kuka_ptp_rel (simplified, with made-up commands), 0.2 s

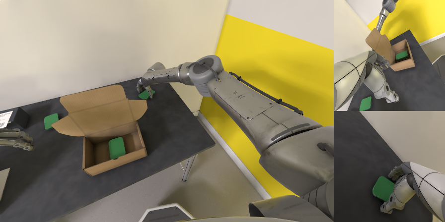R joints 85 15 -106 47 104 -26 8, 827 29 869, 0 0 -100, 76 65 0, 87, tips 10 0 134, 25 103 135, 6 103 136, -12 103 131. L joints 65 126 -99 123 -27 39 90, 363 437 1063, 4 -8 -100, -57 82 -9, 87, tips 10 0 134, 25 -103 135, 6 -103 136, -11 -104 132. Torso joints 756. Base. Camera 133 -9 1453, 66 -10 -75, -15 -99 0

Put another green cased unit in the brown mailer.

R: PTP_REL {A1 -0.23, A2 -0.18, A3 0.20, A4 -0.36, A5 -0.04, A6 -0.06, A7 -0.25}
R: GRIP(87.1)
